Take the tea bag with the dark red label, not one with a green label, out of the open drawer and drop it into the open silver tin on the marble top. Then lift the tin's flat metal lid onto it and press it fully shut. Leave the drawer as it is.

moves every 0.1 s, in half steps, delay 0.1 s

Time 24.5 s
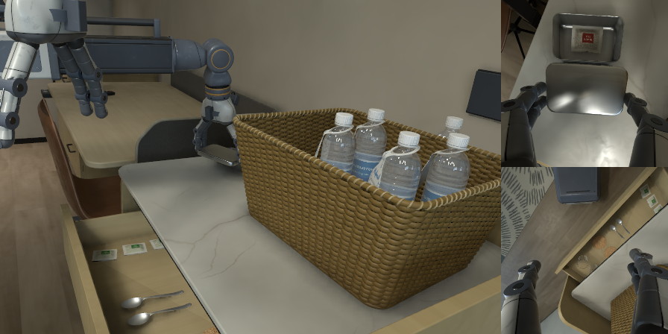C522 R445537364499600500526500597126t500425646i512574647m488574647e420484358 L490586490508598519583504444112t500566646i512437647m488437647e459526469

L534498543513498498500
L534496543513498498500
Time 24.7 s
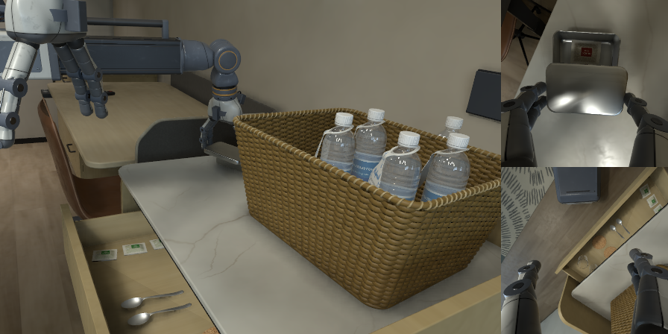C522 R445537364499600500526500597126t500425646i512574647m488574647e420484358 L494586494508597523583506445112t500566646i512437647m488437647e463526471

L529496536511498500500
L522498529508498500500
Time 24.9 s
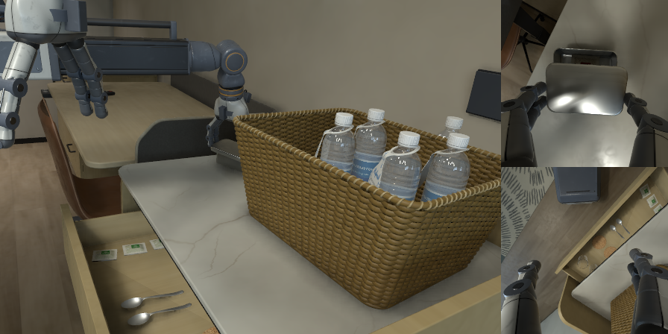C522 R445537364499600500526500597126t500425646i512574647m488574647e420484358 L497585498508596526584508446112t500566646i512437647m488437647e465526472

L510504518t500470502i500526502m500525502
L500510508
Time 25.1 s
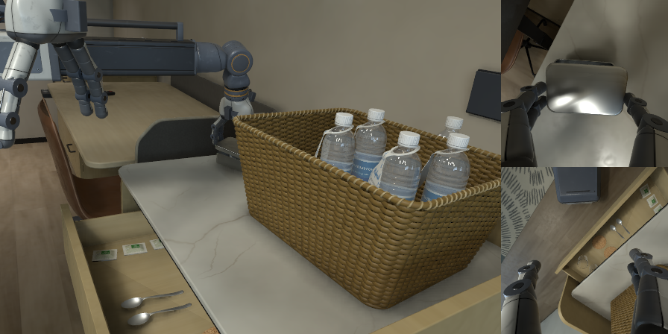C522 R445537364499600500526500597126t500425646i512574647m488574647e420484358 L500586501507596528584509447112t500567646i512437647m488437647e469527474

L496514502501500499500
L497512500
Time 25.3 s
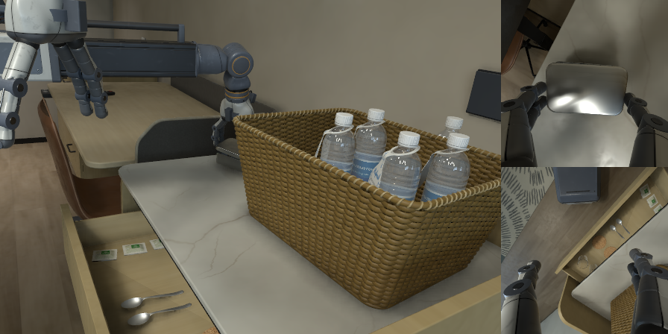C522 R445537364499600500526500597126t500425646i512574647m488574647e420484358 L499587502508596529584509447112t500567646i512437647m488437647e469528474

L496508504
L496502510
